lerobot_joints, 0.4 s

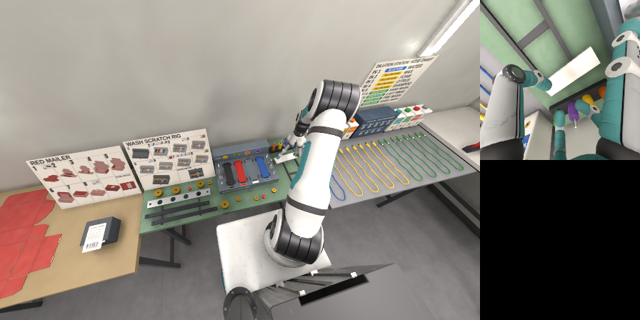R joints 32 45 94 0 41 -34, 543 -302 91, 0 0 -100, 100 3 0, 52, tips 0 -34 135, 112 -36 130, 20 28 135, -20 28 135, -110 -36 132. Torso joints 756. Base. Head -14 54. Camera 13 167 872, 56 -14 -81, -25 -97 0
{"j1.pos": 32.1, "j2.pos": 45.0, "j3.pos": 94.4, "j4.pos": 0.1, "j5.pos": 40.9, "j6.pos": -34.1, "grip.pos": 33, "thumb_x.pos": 0.0, "thumb_y.pos": -33.8, "thumb_z.pos": 134.9, "index_x.pos": 111.6, "index_y.pos": -36.1, "index_z.pos": 130.4, "middle_x.pos": 20.0, "middle_y.pos": 27.6, "middle_z.pos": 135.0, "ring_x.pos": -19.9, "ring_y.pos": 27.6, "ring_z.pos": 134.8, "little_x.pos": -109.6, "little_y.pos": -35.6, "little_z.pos": 132.2, "t1.pos": 755.7, "forward.pos": 0.0, "left.pos": 0.0, "turn_left.pos": 0.0, "pan.pos": -14.3, "tilt.pos": 54.4}

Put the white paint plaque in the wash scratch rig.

{"j1.pos": 32.1, "j2.pos": 52.2, "j3.pos": 90.8, "j4.pos": 0.3, "j5.pos": 36.9, "j6.pos": -36.8, "grip.pos": 33, "thumb_x.pos": 0.0, "thumb_y.pos": -32.9, "thumb_z.pos": 135.1, "index_x.pos": 113.2, "index_y.pos": -37.2, "index_z.pos": 128.7, "middle_x.pos": 19.2, "middle_y.pos": 26.8, "middle_z.pos": 135.1, "ring_x.pos": -20.3, "ring_y.pos": 27.8, "ring_z.pos": 135.6, "little_x.pos": -113.3, "little_y.pos": -36.7, "little_z.pos": 128.4, "t1.pos": 755.8, "forward.pos": 0.0, "left.pos": 0.0, "turn_left.pos": 0.0, "pan.pos": -14.3, "tilt.pos": 54.4}
